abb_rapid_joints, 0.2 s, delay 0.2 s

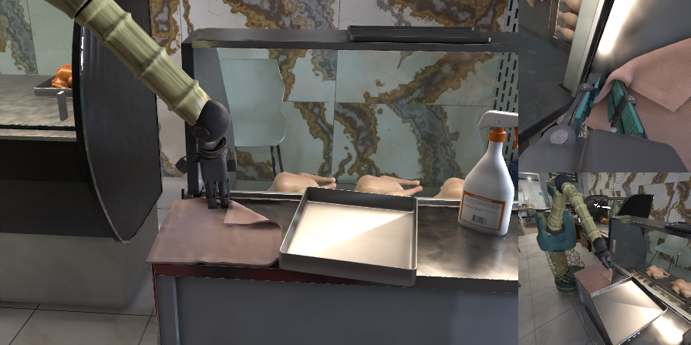R joints 144 20 -29 97 36 -44 -22, 720 -568 910, 27 26 -93, -58 -73 -37, 25. Torso joints 531. Camera -2 -1589 1493, 59 71 -39, 77 -64 0
MoveAbsJ [144.4,19.7,-29.3,97.3,35.7,-44.2,-22.2], vmax, fine, tool0;
g_MoveTo 25.2;
Set_torso [530.5];

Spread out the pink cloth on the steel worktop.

MoveAbsJ [146.1,17.2,-35.4,95.7,28.9,-49.9,-22.8], vmax, fine, tool0;
g_MoveTo 9.2;
